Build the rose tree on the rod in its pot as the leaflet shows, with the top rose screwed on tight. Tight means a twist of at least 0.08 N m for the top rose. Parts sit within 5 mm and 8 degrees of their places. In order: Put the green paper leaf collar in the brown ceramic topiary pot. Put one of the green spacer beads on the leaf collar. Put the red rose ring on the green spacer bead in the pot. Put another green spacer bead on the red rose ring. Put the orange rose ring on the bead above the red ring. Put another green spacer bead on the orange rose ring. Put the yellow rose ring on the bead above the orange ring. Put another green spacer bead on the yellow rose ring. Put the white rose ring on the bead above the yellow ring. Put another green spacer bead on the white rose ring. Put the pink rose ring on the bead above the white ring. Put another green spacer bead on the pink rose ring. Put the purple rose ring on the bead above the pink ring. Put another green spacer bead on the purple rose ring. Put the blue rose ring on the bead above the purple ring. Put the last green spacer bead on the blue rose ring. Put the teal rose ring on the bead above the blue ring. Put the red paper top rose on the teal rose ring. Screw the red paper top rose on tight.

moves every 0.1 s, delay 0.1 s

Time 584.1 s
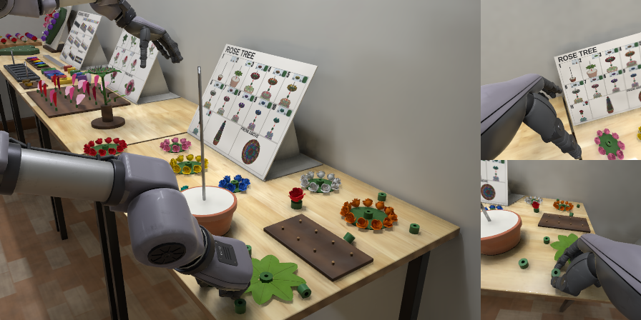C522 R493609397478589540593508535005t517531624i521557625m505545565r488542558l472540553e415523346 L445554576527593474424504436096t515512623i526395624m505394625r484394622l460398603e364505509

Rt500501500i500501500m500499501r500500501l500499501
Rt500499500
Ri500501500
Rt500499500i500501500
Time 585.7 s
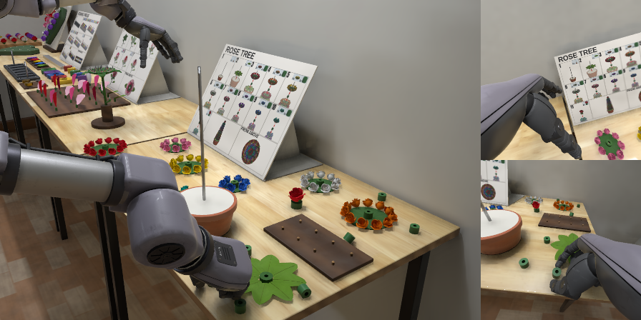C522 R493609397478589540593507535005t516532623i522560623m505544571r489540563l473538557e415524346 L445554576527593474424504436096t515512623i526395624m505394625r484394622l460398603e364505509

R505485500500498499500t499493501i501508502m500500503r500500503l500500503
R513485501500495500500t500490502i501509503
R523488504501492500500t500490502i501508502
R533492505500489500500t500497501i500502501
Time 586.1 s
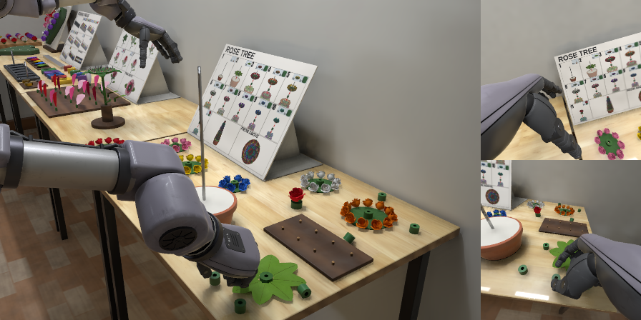C522 R500603398475589538590507543018t515524625i522569626m505544574r489540566l473538560e420522344 L445554576527593474424504436096t515512623i526395624m505394625r484394622l460398603e364505509

R539495504500487500500i500499500
R542496504500487500500
R532497502500490500500
R514498501500495500500
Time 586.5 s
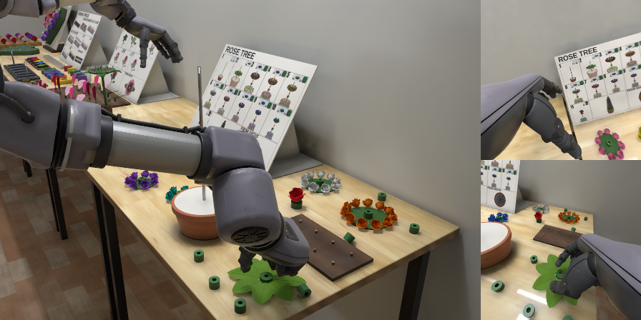C522 R514601400469589534582507557016t515525625i522568626m505544574r489540566l473538560e441517353 L445554576527593474424504436096t515512623i526395624m505394625r484394622l460398603e364505509

R501501499
hold
hold
R501500502500493500500t500498500i500502500
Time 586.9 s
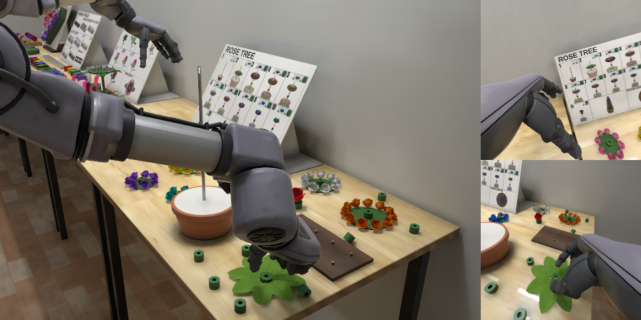C522 R514602400468589533580507559016t515525625i522568626m505544574r489540566l473538560e442517354 L445554576527593474424504436096t515512623i526395624m505394625r484394622l460398603e364505509

R501501502500485500500t500495500i501505500
R503500502500483500500t500492500i501509500
R502500502501484500500t500490500i501510500
R501500502501485500500t500489500i501511500
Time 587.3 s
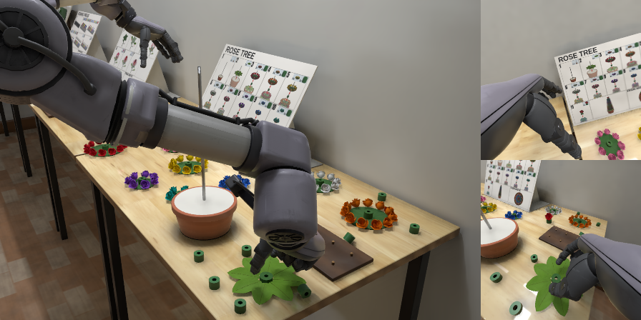C522 R514602400462589526565506575028t515517625i523577626m505544574r489540566l473538560e455510361 L445554576527593474424504436096t515512623i526395624m505394625r484394622l460398603e364505509

R500499502500490500500t500488500i501511500
R500498502500495500500t500488500i501511500
Rt500488499i501511499
Rt500489499i501511499
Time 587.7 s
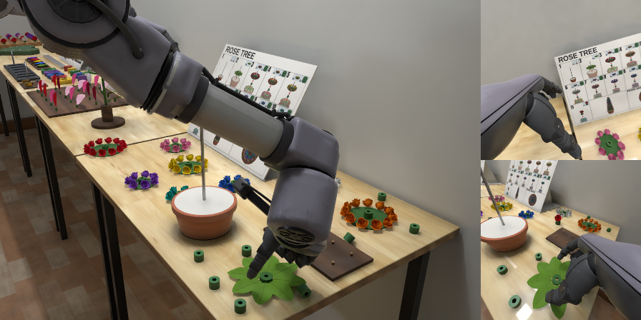C522 R514602400460589523558506581050t515502625i524590626m505544574r489540566l473538560e464503368 L444554576527593474424504436096t515512623i526395624m505394625r484394622l460398603e364505509

Rt500489500i501511500
Rt500489499i501510499
Ri501506499
hold
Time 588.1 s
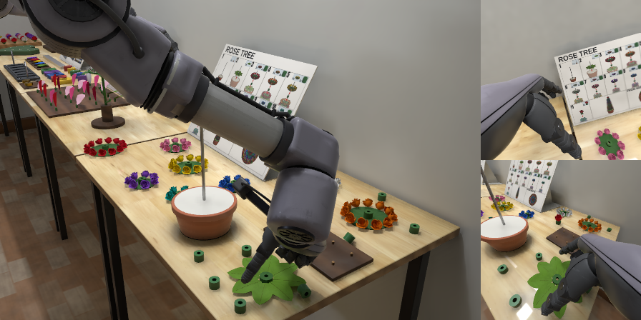C522 R514602400460589523558506581068t515489623i526602626m505544574r489540566l473538560e464503368 L445554576527593474424504436096t515512623i526395624m505394625r484394622l460398603e364505509

hold
R501501499500504500500e484515488
R500501498500509500500
R496502497500512500500
